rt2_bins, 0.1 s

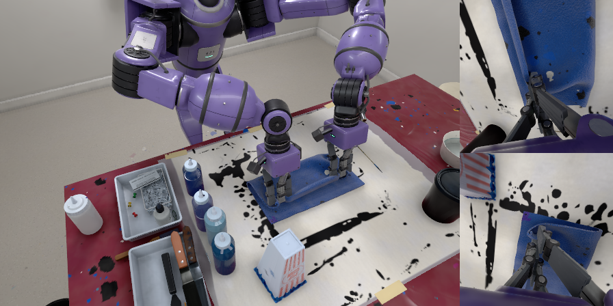R 706 -36 35, 26 0 -97, -97 0 -26, 0. L 703 174 36, 26 -1 -97, -97 0 -26, 0. Camera 1089 -334 708, -64 26 -72, 40 92 -3

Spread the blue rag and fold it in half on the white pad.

0 127 129 130 128 128 128 255 127 127 134 128 128 128 255
